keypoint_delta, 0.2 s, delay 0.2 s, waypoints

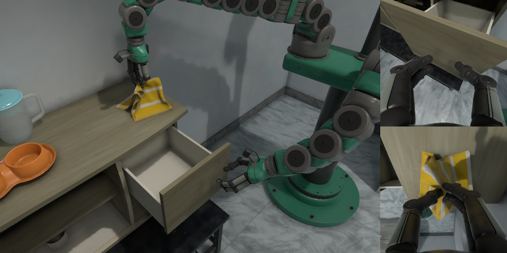R -189 505 865, -3 100 -2, -71 -1 70, 0, tips 0 -9 145, 12 5 147, -12 5 146. L 99 669 565, -77 57 27, 32 0 95, 42, tips 0 30 146, 12 -29 147, -12 -29 146. Camera 1407, -1 64 77, 100 2 0

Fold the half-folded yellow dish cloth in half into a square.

R508453508500500499500501499t500513494i500489495m500490496 L500500501500500498501499498t500500500i500500500m500500500
